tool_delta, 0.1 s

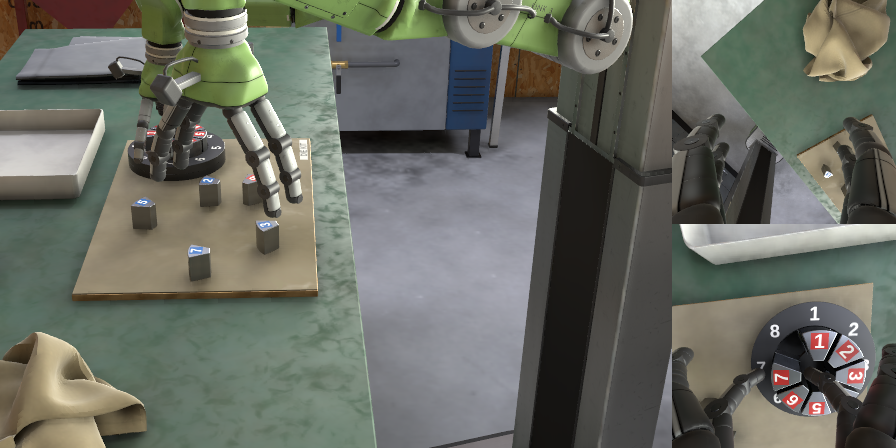R -296 676 1571, -10 99 0, 4 0 100, 126, tips 18 -98 131, 18 104 128, -18 31 147, -18 -31 147. L -112 438 922, 0 100 0, -84 0 54, 126, tips 18 74 147, 18 -74 147, -18 -74 147, -18 74 147. Base. Camera 739, 0 47 88, 100 -1 0

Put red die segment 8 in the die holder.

R499497483500500501500t500500500i500500500m500500500r500500500 L500500500500500500500
